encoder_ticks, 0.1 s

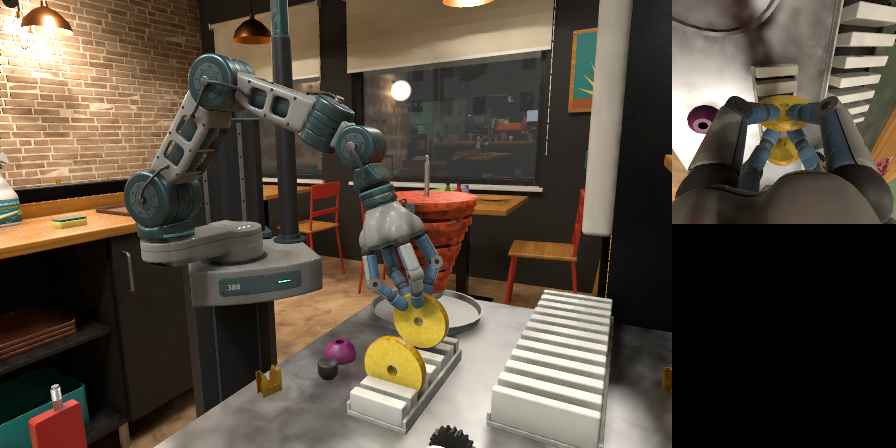R joints 57 -108 30 92 5 39 54, 495 242 123, 27 22 -94, 96 -14 24, 20, tips 0 -20 156, 21 0 156, 0 19 157, -19 0 157. Torso joints 566. Base. Camera 1122 -96 382, -93 31 -19, 32 95 -3
2700,821,2387,3090,2104,2487,2657,20,0,-20,156,21,0,156,0,19,157,-19,0,157,566,0,0,2048

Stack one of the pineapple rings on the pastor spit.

2740,824,2296,3112,2024,2522,2698,5,0,8,137,-21,0,124,0,-23,123,23,0,123,566,0,0,2048
